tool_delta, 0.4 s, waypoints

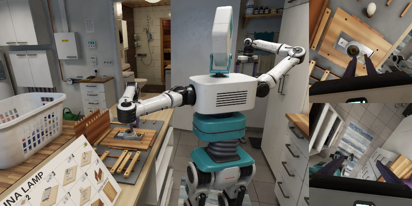R 654 327 1420, 0 100 0, 98 0 20, 128. L -144 544 1121, 0 100 0, 89 1 45, 30. Base. Camera 647, -1 33 94, 100 3 0

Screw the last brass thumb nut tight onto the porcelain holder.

R501499500500500500500 L501499501500500500500 B600508596
